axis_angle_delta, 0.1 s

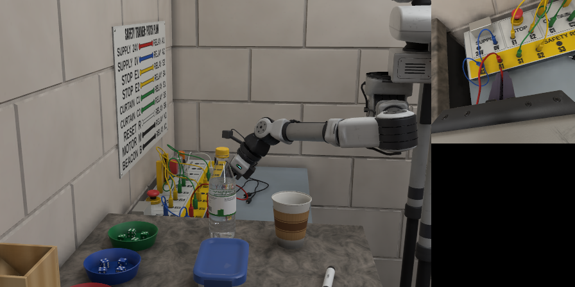R 703 203 134, 64 2 -77, 4 -100 0, 3. Base. Camera 363 1634 641, 23 -94 -25, -97 -24 0

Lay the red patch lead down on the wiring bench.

position: -1.5 -1.4 0.6; rotation: 0.03 0.50 -0.87 10.9; gripper: 0.0
base: 0.0 0.0 0.0
